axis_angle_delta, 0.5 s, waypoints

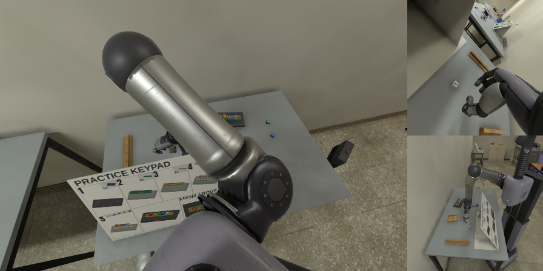R 395 -160 59, 0 -1 -100, 72 70 0, 16, tips 14 19 91, 14 60 92, 5 37 62, -8 34 55. Base. Head -50 60. Camera 94 -52 676, 33 -39 -86, -76 -65 0

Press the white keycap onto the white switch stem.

position: -0.3 3.0 -3.8; rotation: 0.07 0.00 1.00 8.4; thumb: 0.0 0.1 0.0; index: 0.0 0.0 0.0; middle: 0.0 0.0 -0.1; ring: 0.0 0.0 0.0
base: 0.0 0.0 0.0
